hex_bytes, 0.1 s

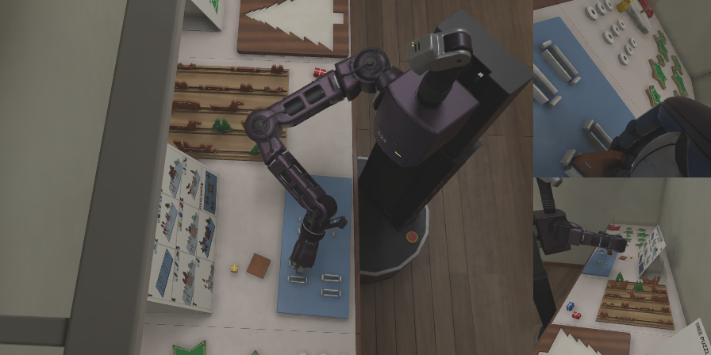R 100 1426 312, -26 96 -1, -14 -4 -99, 3, tips 13 31 104, 20 47 105, 5 48 104, -9 37 47, -19 35 43. Base. Camera 1485, 0 93 37, 100 0 0

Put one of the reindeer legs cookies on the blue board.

807812823800800800FFF8007D981B80181780D804818807800800800800800800800800800
